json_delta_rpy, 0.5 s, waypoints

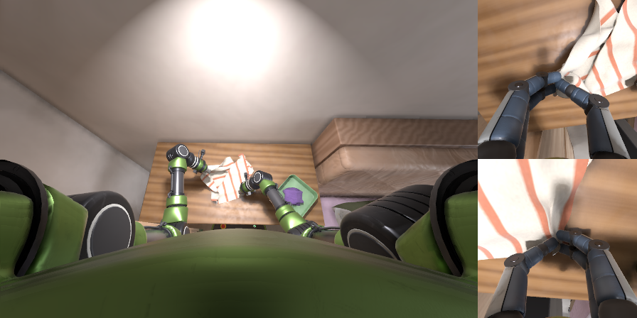R 326 -49 794, 1 0 -100, 22 -98 0, 0, tips 0 -7 142, 12 7 144, -12 6 144. L 418 201 929, 14 0 -99, -34 -94 -5, 0, tips 0 5 142, 12 -3 143, -12 -7 145. Base. Head 0 66. Camera 91 1 1821, 41 0 -91, 0 -100 0

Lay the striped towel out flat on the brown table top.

{"right": {"position": {"x": 0.9, "y": -0.1, "z": 17.0}, "rotation": {"roll": -0.1, "pitch": 0.2, "yaw": 0.0}, "thumb": {"thumb_x": 0.0, "thumb_y": 15.4, "thumb_z": -8.1}, "index": {"index_x": 0.0, "index_y": -12.7, "index_z": -5.1}, "middle": {"middle_x": 0.0, "middle_y": -12.0, "middle_z": -5.0}}, "left": {"position": {"x": 6.1, "y": 10.8, "z": 10.7}, "rotation": {"roll": 4.7, "pitch": -6.7, "yaw": -8.2}, "thumb": {"thumb_x": 0.0, "thumb_y": -14.9, "thumb_z": -8.2}, "index": {"index_x": 0.0, "index_y": 10.0, "index_z": -5.0}, "middle": {"middle_x": 0.0, "middle_y": 14.1, "middle_z": -6.5}}, "base": {"forward": 0.1, "left": -0.1, "turn_left": 0.0}, "head": {"pan": 0.1, "tilt": -0.1}}
